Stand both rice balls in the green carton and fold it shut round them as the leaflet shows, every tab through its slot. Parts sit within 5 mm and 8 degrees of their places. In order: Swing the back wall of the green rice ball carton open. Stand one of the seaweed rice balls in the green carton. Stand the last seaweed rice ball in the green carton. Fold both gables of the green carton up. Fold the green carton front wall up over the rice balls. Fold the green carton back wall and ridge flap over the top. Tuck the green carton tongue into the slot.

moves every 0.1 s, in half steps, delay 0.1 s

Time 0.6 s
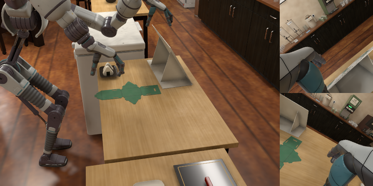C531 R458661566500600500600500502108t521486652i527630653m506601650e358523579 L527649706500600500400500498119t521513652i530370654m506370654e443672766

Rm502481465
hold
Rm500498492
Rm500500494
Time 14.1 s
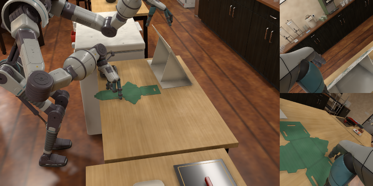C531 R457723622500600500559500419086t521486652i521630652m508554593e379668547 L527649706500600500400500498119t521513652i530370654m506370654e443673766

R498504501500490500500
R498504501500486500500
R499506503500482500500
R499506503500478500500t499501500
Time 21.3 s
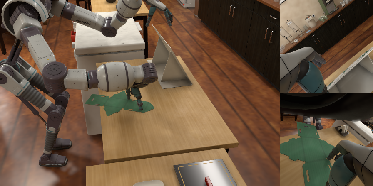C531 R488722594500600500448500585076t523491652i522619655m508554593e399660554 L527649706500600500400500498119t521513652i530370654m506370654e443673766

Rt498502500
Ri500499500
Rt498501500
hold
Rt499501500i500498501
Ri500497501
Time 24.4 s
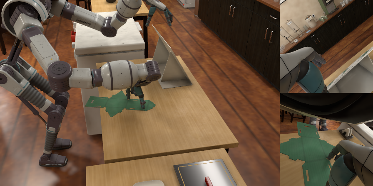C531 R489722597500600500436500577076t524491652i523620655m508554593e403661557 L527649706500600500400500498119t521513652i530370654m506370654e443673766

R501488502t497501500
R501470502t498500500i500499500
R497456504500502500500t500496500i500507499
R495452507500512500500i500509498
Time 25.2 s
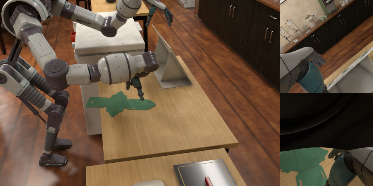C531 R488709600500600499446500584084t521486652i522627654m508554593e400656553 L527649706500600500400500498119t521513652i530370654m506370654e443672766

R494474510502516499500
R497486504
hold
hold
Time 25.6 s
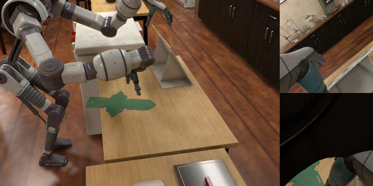C531 R486703602500600500457500590085t521486652i522629653m508554593e397654550 L527649706500600500400500498119t521513652i530370654m506370654e443672766

hold
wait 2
B500499500
B499497499
B498493498
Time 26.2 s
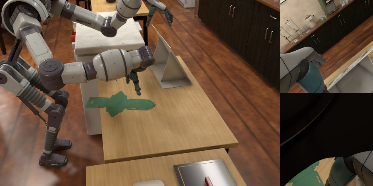C531 R486703602500600500456500590085t521486652i522629653m508554593e397654550 L527649706500600500400500498119t521513652i530370654m506370654e443672766

B497489497
B496485496
B495482495
B494479495
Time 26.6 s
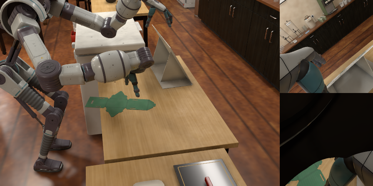C531 R485703597500600500457500590085t521486652i522629653m508554593e395654546 L526649700500600500400500499119t521513652i530370654m506370654e443672760

B493477494
B492474493
B492471493
B491469492
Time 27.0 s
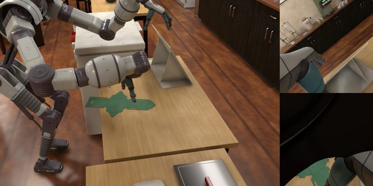C531 R479703582500600500459500591085t521486652i522629653m508554593e387654531 L523649685500600500400500501119t521513652i530370654m506370654e440672744

B490467491
B490465491
B489463491
B489462490
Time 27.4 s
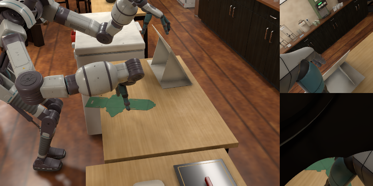C531 R472703563500600500461500592085t521486652i522629653m508554593e379654514 L519649665500600500400500503119t521513652i530370654m506370654e437672726

B489461490
B489460490
B488460490
B488461489
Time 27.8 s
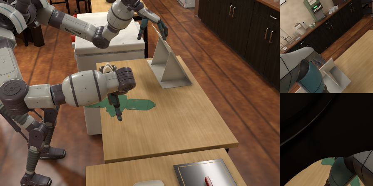C531 R463703541500600500464500593085t521486652i522629653m508554593e368654495 L513649642500600500400500506119t521513652i530370654m506370654e433672706

B488461489
B489462490
B489462491
B490464491
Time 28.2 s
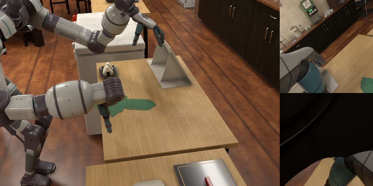C531 R455703523500600500467500594085t521486652i522629653m508554593e360654482 L507649622500600500400500509119t521513652i530370654m506370654e430672690

B490466491
R501500502 B490468491
B491469492
B492472493
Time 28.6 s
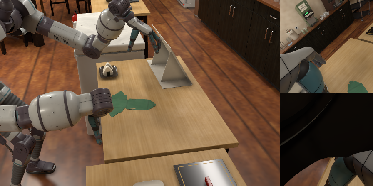C531 R445703502500600500470500595085t521486652i522629653m508554593e348654462 L500649599500600500401500512119t521513652i530370654m506370654e424672669

B493475494
B494478494
B495481495
B495484496
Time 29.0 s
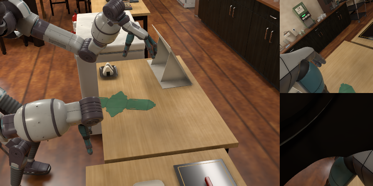C531 R438703489500600500471500596085t521486652i522629653m508554593e341654452 L495649586500600500401500514119t521513652i530370654m506370654e421672657

B496487497
B497491497
B499495498
hold
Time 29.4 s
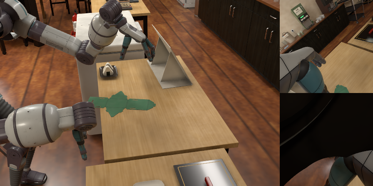C531 R435703483500600500472500596085t521486652i522629653m508554593e338654448 L493649579500600500401500515119t521513652i530370654m506370654e420672652

hold
hold
hold
hold
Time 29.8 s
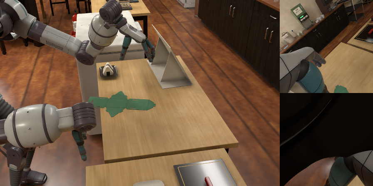C531 R435703484500600500472500596085t521486652i522629653m508554593e338654448 L493649579500600500401500515119t521513652i530370654m506370654e420672652

hold
R500498509500506500500 L494508514t500498501i500502501m500503500e501502529
R500496518500514500500 L484518535500498500500t500494501i500506501m500506500e501502563
R500494531500522500500 L471530562500496500500t500491501i500509501m500509500e497508598
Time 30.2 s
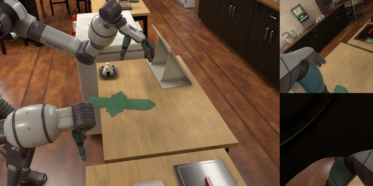C531 R435703484500600500475500597085t521486652i522629653m508554593e337654447 L492650581500600500401500515119t521512652i530372654m506372654e420673658

R501492542500530500500t500507502i499498501 L461538581498496501500t500490501i500510500m500510500e484524603
R502492548500534500500t500510501i499495501 L455546591498496501500t500490500i500509500m500511500e467544593
R502490548502536499500t500512501i500492501 L454546594499494503500m500504500e458550585
R503490550502538499500t500511500i500490501 L454548594t500492501i500505501m500503500
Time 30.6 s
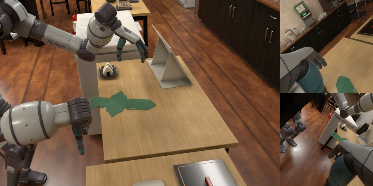C531 R435701493499600499497501600074t522495653i521624654m508554593e333654446 L483658598501600500401501511094t522499653i530385655m506385654e414680679

R503490550501538497500t500511500i500490500 L456546593501496502500t500499500i500500499
R504492552501538497500t500511500i500490500 L456546593501494502500t500498500i500503500m500505500e448538587
R503492553502538499500t500509499i500490500 L457546592501494502500t500502500i500498500m500501500e452508615
R502494551502538499500t501510493i500490497 L457546595501494502500t500488500i500508501m500505500e449482641
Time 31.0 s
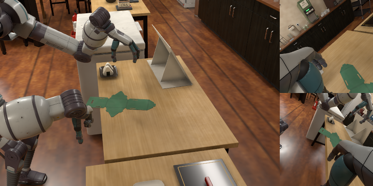C531 R436699504499600499525501597054t522508653i521611655m508554593e328653444 L474668617501600500400501507087t522495654i530388655m506388654e403688699

R502492551501536497500t502511485i501490491 L456546597499494503500t499500500i500501500m500501500e438486633
R502492551501536497500t502510483i502490486 L454548598499494503500t500498500m500502500e424504609
R502492551502538499500t501504489i503491484 L456546597t500505499i500498499
R503492550502538499500t500504494i501497492 L458544594501496502500
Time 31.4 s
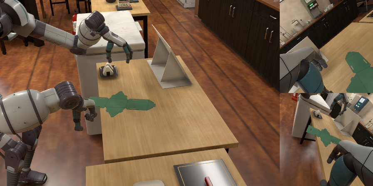C531 R436698515500600499550501586032t524522637i523595642m508554593e326652443 L464678637501600500400501503082t521492654i530389655m506390654e387687724

R503494550502536499500t500503497i500499497 L461544590501494502500e412514575
R503492550499536498500t500505498i499500502m500500499 L459544591501494502500e406512571
R502492551499536498500t500498500i500499498m500500501 L458546594501494502500
R502490551499536498500t500498502i500499499m500500501 L459546595
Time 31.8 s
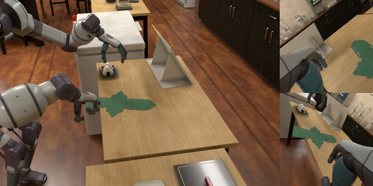C531 R437696526499600499572501569027t524526633i524593638m508554592e327653444 L455687657500600500400500500085t521495653i530390654m506390654e366688741

R502492551500534500500t500503501i501495498m500500498 L458544594500496500500
R504494547500532500500t500501499i500499499m500500499 L460542588500494500500
R504496543500530500500t500502499i500498499m500500499 L464540582500494500500
R504496534499526498500t500499499i500501500m500500501e526512511 L472534568501496502500
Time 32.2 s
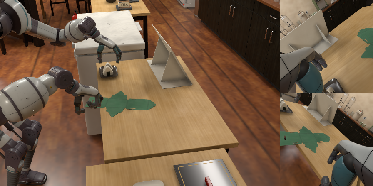C531 R437694535499600500586501552025t524527634i525590635m508554592e331657446 L447696674500600500400500497085t521495653i530390654m506390654e348684753

R502496526499520498500i500501500 L478526549
R501496515 L488516529
R501498506500504500500 L497506511500498500500
L500502500
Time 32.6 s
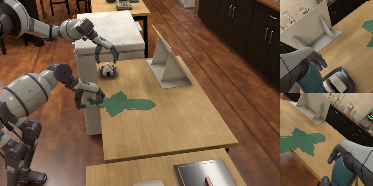C531 R438693541500600500592500538026t524526633i525591635m508554593e336659448 L442701686500600500400500495085t521495653i530390654m506390654e335679760

hold
hold
L501504497500496500500
L503512492500490500500
